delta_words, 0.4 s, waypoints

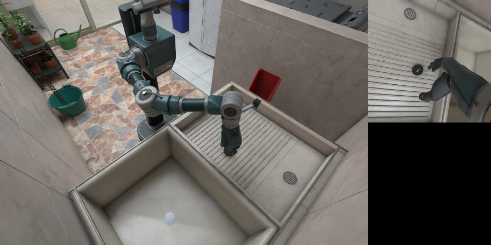R 176 670 430, -12 88 47, 33 48 -81, 76, tips 15 1 124, 24 90 126, 6 93 125, -10 40 66, -21 39 60. Camera 984, -1 79 61, 100 2 0

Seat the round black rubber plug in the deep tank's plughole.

R right 17 up 5 away 3 tipnear 17 cw 31 tipleft 3 close 16t500515500i500493500m500491500r500500498l500500498
